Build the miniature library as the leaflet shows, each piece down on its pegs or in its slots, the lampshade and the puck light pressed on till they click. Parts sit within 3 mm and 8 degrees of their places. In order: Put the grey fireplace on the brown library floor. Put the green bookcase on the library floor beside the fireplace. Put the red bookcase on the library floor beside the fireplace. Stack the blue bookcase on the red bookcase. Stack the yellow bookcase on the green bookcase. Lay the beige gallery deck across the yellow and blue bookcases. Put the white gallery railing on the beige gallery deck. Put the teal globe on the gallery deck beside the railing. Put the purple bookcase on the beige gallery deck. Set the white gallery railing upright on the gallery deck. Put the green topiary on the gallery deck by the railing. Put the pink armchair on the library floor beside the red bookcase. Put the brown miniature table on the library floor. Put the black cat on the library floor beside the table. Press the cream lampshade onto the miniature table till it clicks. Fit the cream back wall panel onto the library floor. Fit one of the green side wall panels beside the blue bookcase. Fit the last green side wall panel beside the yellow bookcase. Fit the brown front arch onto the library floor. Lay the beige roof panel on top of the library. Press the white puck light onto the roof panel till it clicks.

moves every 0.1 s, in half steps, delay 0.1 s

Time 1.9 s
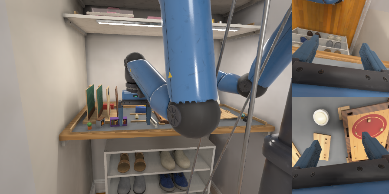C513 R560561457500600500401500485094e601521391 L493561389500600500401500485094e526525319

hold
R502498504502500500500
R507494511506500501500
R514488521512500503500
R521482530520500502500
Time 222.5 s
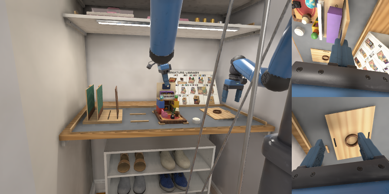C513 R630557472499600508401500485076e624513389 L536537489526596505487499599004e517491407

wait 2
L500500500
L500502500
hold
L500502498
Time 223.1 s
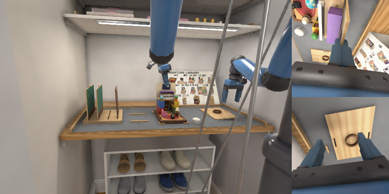C513 R630557472499600508401500485076e624513389 L536537489526596504487499599004e517491408

L500504498
hold
L500502500
L500502500500500500500
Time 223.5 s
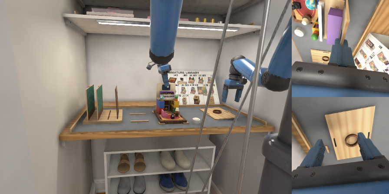C513 R630557472499600508401500485076e624513389 L536538489526597504486499599004e517492407

hold
hold
L502502500
hold
hold
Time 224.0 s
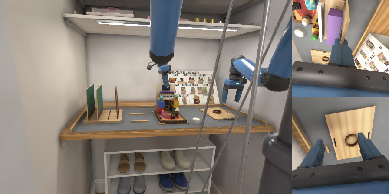C513 R630557472499600508401500485076e624513389 L536538489525597504486499599004e517491407

hold
L500500500500500500500
L500502500
L500502500
L500502500
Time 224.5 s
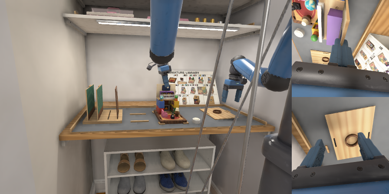C513 R630557472499600508401500485076e624513389 L536539489525597504487500599004e518491408

L500502500
L500502500
L500502500
hold
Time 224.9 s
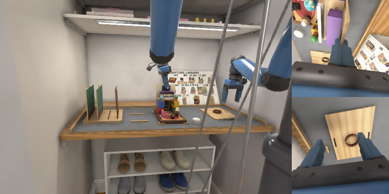C513 R630557472499600508401500485076e624513389 L536539489525597504487500599004e518491408

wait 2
L500500500
L500502500
L500504500
L500504500
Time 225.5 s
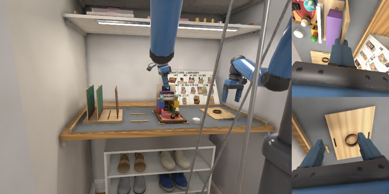C513 R630557472499600508401500485076e624513389 L536540489525597504487500599004e518491408

L500504500
hold
hold
L500504500
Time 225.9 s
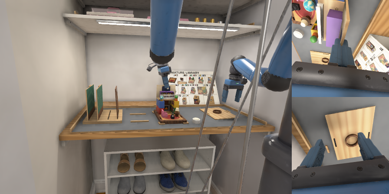C513 R630557472499600508401500485076e624513389 L536540489525597504487499599004e518491408

hold
hold
hold
hold
L500500500500500500500
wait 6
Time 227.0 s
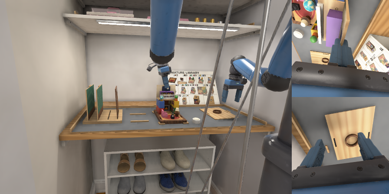C513 R630557472499600508401500485076e624513389 L536540489525597504487500599004e518491408

hold
L500500500500500500514
L500500500500500500513
hold
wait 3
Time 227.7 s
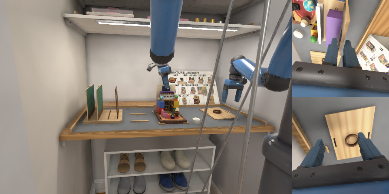C513 R630557472499600508401500485076e624513389 L536540489525597504487500599017e518491408

hold
hold
hold
hold
